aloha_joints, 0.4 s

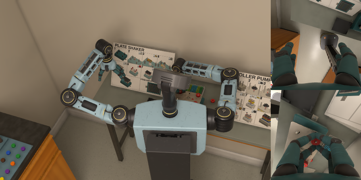R joints 86 16 -97 82 -93 82 -125, 488 -21 102, -1 0 -100, 98 19 -1, 0, tips 19 -4 129, 19 4 130, -19 5 130, -19 -4 130. L joints 112 77 -82 113 -73 115 -50, 379 347 345, 0 0 -100, 0 -100 0, 112, tips 19 66 131, 19 -66 131, -19 -66 131, -19 66 131. Torso joints 779. Base. Camera -830 -96 1638, 64 17 -75, 12 -99 -12
[1.955, 1.352, -1.423, 1.967, -1.271, 2.013, -0.881, 1.00, 0.019, 0.066, 0.131, 0.019, -0.066, 0.131, -0.019, -0.066, 0.131, -0.019, 0.066, 0.131, 1.501, 0.285, -1.692, 1.437, -1.616, 1.424, -2.174, 0.00, 0.019, -0.004, 0.129, 0.019, 0.004, 0.130, -0.019, 0.005, 0.130, -0.019, -0.004, 0.130, 0.779, 0.000, 0.000, 0.000]

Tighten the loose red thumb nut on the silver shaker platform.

[1.954, 1.353, -1.423, 1.967, -1.271, 2.012, -0.882, 1.00, 0.019, 0.066, 0.131, 0.019, -0.066, 0.131, -0.019, -0.066, 0.131, -0.019, 0.066, 0.131, 1.499, 0.286, -1.688, 1.441, -1.623, 1.425, -1.092, 0.00, 0.019, 0.029, 0.102, 0.019, -0.042, 0.078, -0.019, -0.040, 0.080, -0.019, 0.041, 0.079, 0.779, 0.000, 0.000, 0.000]
